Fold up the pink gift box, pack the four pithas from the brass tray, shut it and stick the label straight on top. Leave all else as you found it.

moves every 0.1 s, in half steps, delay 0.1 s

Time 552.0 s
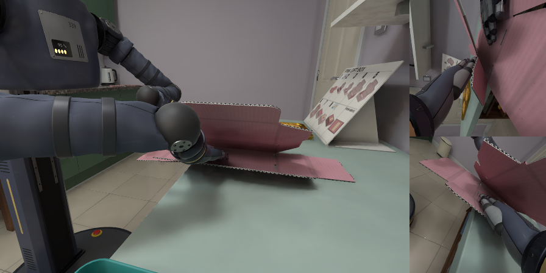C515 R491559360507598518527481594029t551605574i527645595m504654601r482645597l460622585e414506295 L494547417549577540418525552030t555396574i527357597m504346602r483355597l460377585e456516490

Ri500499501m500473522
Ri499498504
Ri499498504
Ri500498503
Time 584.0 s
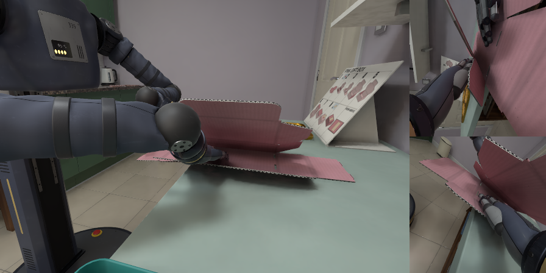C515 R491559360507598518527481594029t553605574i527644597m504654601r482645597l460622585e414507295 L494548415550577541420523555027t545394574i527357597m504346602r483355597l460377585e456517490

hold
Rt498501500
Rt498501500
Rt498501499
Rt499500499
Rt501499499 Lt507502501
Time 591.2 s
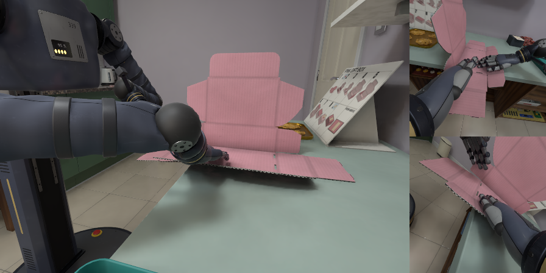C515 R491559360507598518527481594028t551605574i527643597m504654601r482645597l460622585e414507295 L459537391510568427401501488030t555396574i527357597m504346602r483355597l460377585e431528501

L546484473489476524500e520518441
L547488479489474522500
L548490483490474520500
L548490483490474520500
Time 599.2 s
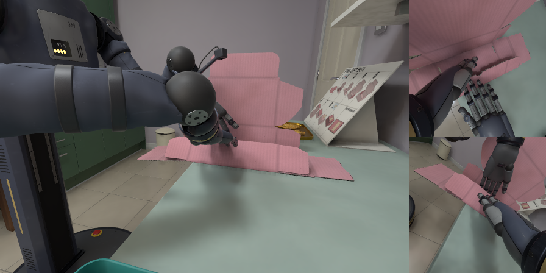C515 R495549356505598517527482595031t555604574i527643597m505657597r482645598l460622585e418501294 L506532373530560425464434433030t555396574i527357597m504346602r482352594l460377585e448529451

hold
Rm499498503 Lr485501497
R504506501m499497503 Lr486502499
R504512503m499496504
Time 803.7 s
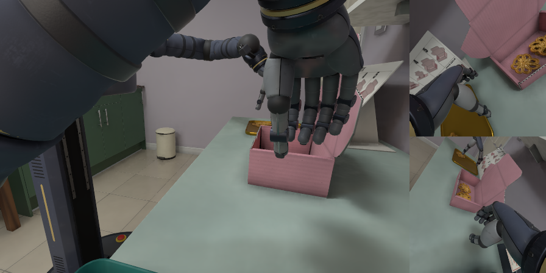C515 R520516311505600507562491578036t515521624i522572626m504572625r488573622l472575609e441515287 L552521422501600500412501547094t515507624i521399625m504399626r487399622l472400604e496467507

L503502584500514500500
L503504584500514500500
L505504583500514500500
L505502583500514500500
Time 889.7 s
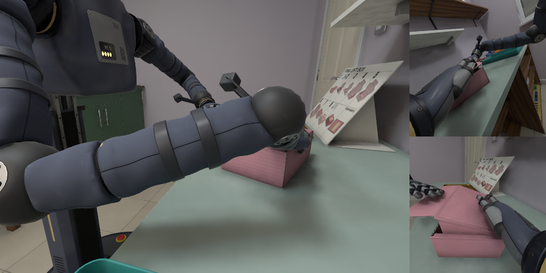C515 R530538361489578561579470553032t554601580i527643597m504653602r482645598l468602603e442528305 L500538396504576435464562570030t556396574i526357597m504346602r482355597l460376584e470499519

R498498502l501495502 L497482505503498507500l500502502
Rl501499501 L494472509504498509500l500502502
R500498502l501504498 L492462509505498513500l500502502
R500496500l501504498 L494458509505498513500l500502502
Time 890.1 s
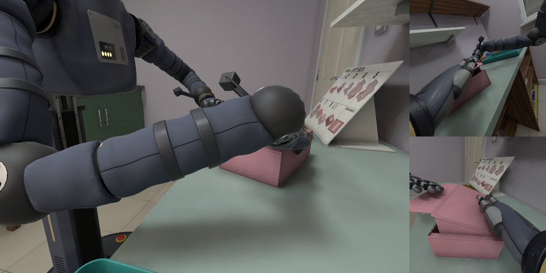C515 R529538361489578561579470553032t554601580i527643597m504653602r482645598l469598605e442528305 L499534398500578437460558571030t556396574i526357597m504346602r482355597l460378585e470496520

Rl499504498 L492460509505496513500
L491462506504496511500
R500498500 L487462505504498511500l500501502e506472509
L487462505504498511500
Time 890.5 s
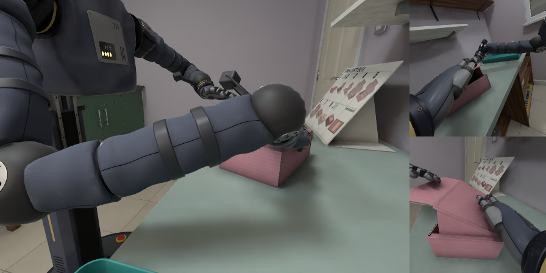C515 R529537361489578561579470553032t554601580i527643597m504653602r482645598l468604603e442528305 L497525399495580440453551572030t556396574i526357597m504346602r482355597l460379587e471490523

L487464505504498511500
L487472505502498509500l500499499
L487482505503498507500l500498498
L489492506
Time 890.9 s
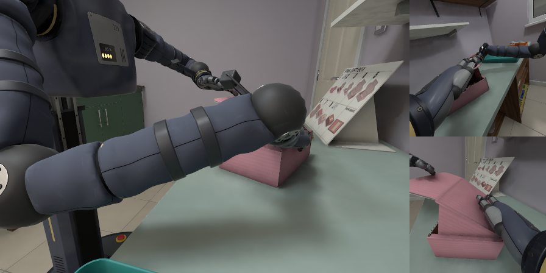C515 R530537361489578561579470553032t554601580i527643597m504653602r482645598l468604603e443529305 L494518401490581442449546573030t556396574i526357597m504346602r482355597l460379587e472484524

L491498504501500504500l500499499
L495502503
L498506502
L498506500
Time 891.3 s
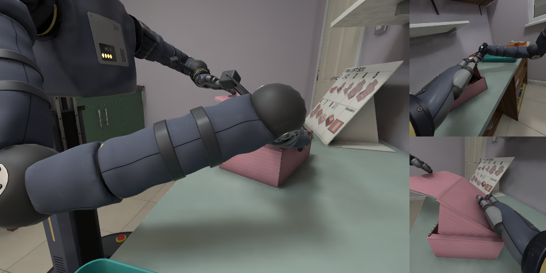C515 R530537361489578561579470553032t554601580i527643597m504653602r482645598l468604603e443529305 L492518402488581443447544573030t556396574i526357597m504346602r482355597l460377585e471483525

L500504500
L500502498
L500502498
hold
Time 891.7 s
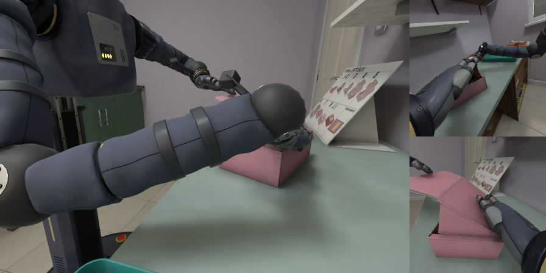C515 R529537361489578561579470553032t554601580i527643597m504653602r482645598l468604603e442529305 L492519402488581443447544573030t556396574i526357597m504346602r482355597l460377585e470483525

Ll499500500
hold
L500502500l499500499
R500498500 L500506500500502500500
L502512500500504500500
R500498498 L504518501500506502500l500501501
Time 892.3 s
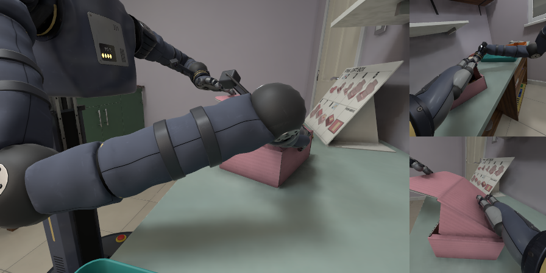C515 R529537362489578561579470553032t554601580i527643597m504653602r482645598l468604603e443529305 L492520402488581443448544573030t556396574i526357597m504346602r482355597l460377584e471483525

L504522501500508502500l499500500
Rl500499500 L504520501499508504500l499500500
R500498502l502498501 L506516501499508506500
L506516501501508506500l499501501
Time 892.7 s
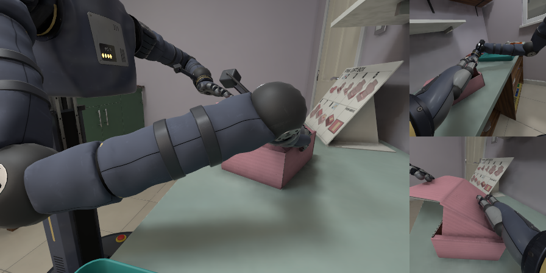C515 R530537361489578561579470553032t554601580i527643597m504653602r482645598l466604602e443529305 L493523402484580442452545575030t556396574i526357597m504346602r482355597l461376583e472482525

R498500502l505495503 L506514501501508506500l498501502e518486491
L504512499500508508500
L505508497500508508500l497502503
Rl505494503 L505508497500508510500l497503503
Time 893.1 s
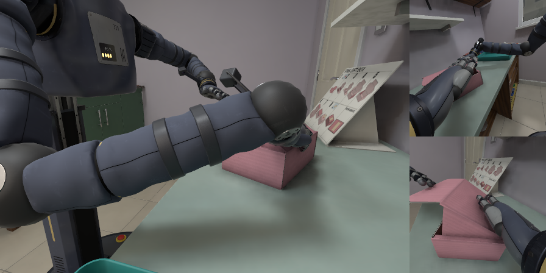C515 R530536361489578561580470553032t554601580i527643597m504653602r482645598l466603603e442529304 L494526403479579443454543577030t556396574i526357597m504346602r482355597l462376584e474479524

Rl505495502 L504508499500508510500l497504504
Rl505496502 L504508499498510510500l497504503
Rl504499500 L506506499498510508500l496502501
Rl503503498 L506506499500508508500l496500499
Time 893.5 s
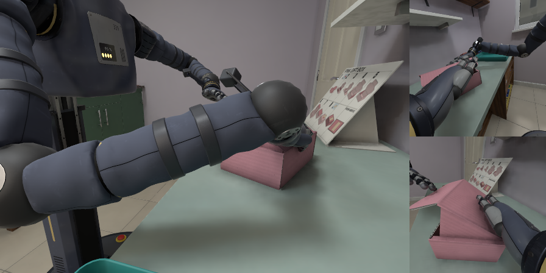C515 R530536361490578561580470552032t554601580i527643597m504653602r482645598l468600605e442529304 L494527403472577442455543579030t556396574i526357597m504346602r482355597l461381589e474483523

Rl502506497 L506506499500508510500l496497496e512506490
Rl501506497 L506506499500508510500
L506504501500508508500l499498497
Rl500505497 L504506501498506508500
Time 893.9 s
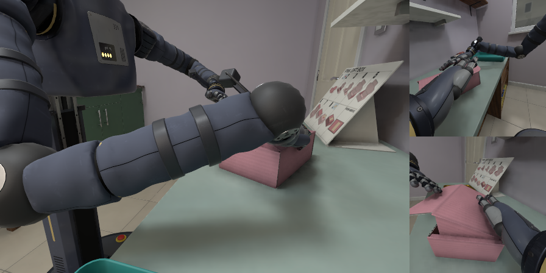C515 R529536361489578561579470553032t554601580i527643597m504653602r482645598l470604602e442529305 L496528403465575444457541581030t556396574i526357597m504346602r482355597l458378585e476485522

Rl497503498 L506504501498506508500l501500500
Rl496500500 L506504501498506508500l500498498
Rl497497502 L506506499498506508500
Rl500496503 L507508497500506508500
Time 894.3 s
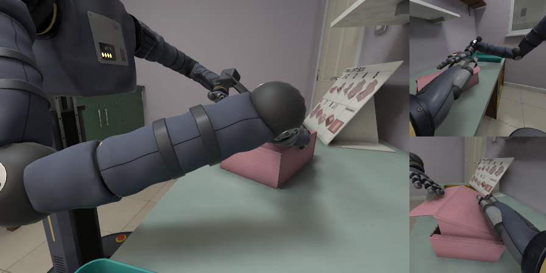C515 R529536361489578561579470553032t554601580i527643597m504653602r482645598l467607601e442529305 L496529404459572444459540582030t556396574i526357597m504346602r482355597l460376583e476487521

L511508498501506506500l499500501
R500500500l502497502 L511506498501506504500
Rl502496502 L509506498499506504500l499502503
Rl502497502 L506504499499504504500l499501501
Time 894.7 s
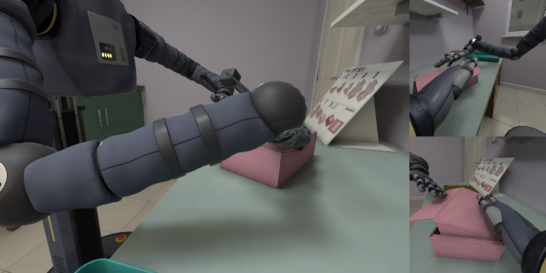C515 R530536361489578561579470553032t554601580i527643597m504653602r482645598l467603603e442529305 L498530403453570446461538584030t556396574i526357597m504346602r482355597l460375582e478489519

Rl502497502 L502504498502504502500l499501501
Rl502497501 L500502498502502502500l499501501
Rl502498501 Ll499502501
Rl502500500 Ll499501500
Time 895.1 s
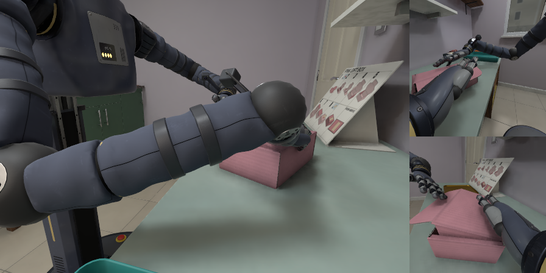C515 R530536361489578561579470553032t554601580i527643597m504653602r482645598l468602603e442529305 L499531403452570447462538584030t556396574i526357597m504346602r482355597l460377586e479490517

Rl501495502
Rl500496502 Ll499499498
Rl499496502
Rl499495503 Ll499499497
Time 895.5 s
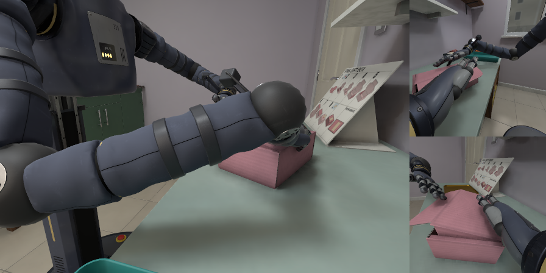C515 R529536361489578561579470553032t554601579i527643597m504653602r482645598l468600604e442529305 L499531403452570447462538584030t556396574i526357597m504346602r482355597l461379588e479490517

R500502500499500496500 Ll499498496
R500506502495502493500l500497502 Ll499498495
R500512502490506488500l501502499 Ll498497494
R500514502485506483500l502506497 Ll498497494
